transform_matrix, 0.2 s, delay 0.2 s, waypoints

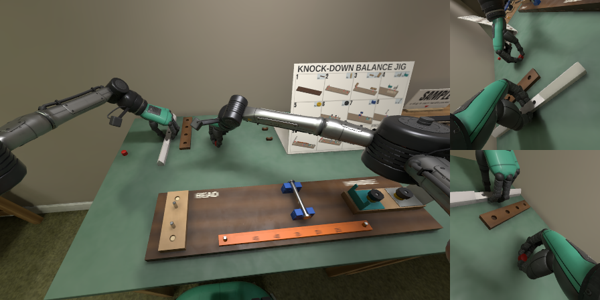R 596 -22 15, 0 0 -100, 95 31 0, 8, tips 15 35 124, 24 58 125, 6 59 124, -10 41 58, -21 40 53. L 649 170 17, 17 -1 -99, 2 100 0, 17, tips 15 -31 124, 24 -63 125, 7 -63 125, -10 -40 59, -21 -40 53. Base. Head -5 38. Camera 145 -8 437, 69 -7 -72, -9 -100 1
right matrix: -0.308 0.951 -0.002 0.596 0.951 0.308 -0.002 -0.022 -0.002 -0.003 -1.000 0.015; gripper: 0.008; thumb: 0.015 0.035 0.124; index: 0.024 0.058 0.125; middle: 0.006 0.059 0.124; ring: -0.010 0.041 0.058; little: -0.021 0.040 0.053
left matrix: -0.985 0.024 0.172 0.649 0.023 1.000 -0.008 0.170 -0.172 -0.004 -0.985 0.017; gripper: 0.017; thumb: 0.015 -0.031 0.124; index: 0.024 -0.063 0.125; middle: 0.007 -0.063 0.125; ring: -0.010 -0.040 0.059; little: -0.021 -0.040 0.053
base: 0.000 0.000 0.000
head: -0.088 0.662

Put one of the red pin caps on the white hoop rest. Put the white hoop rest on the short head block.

right matrix: -0.308 0.951 0.004 0.596 0.951 0.308 0.002 -0.022 0.001 0.004 -1.000 0.033; gripper: 0.000; thumb: 0.016 0.044 0.121; index: 0.023 0.052 0.123; middle: 0.006 0.054 0.123; ring: -0.010 0.042 0.057; little: -0.021 0.041 0.051
left matrix: -0.985 0.025 0.173 0.649 0.025 1.000 0.000 0.170 -0.173 0.005 -0.985 0.035; gripper: 0.002; thumb: 0.016 -0.045 0.120; index: 0.023 -0.055 0.123; middle: 0.006 -0.056 0.122; ring: -0.010 -0.041 0.058; little: -0.021 -0.041 0.051
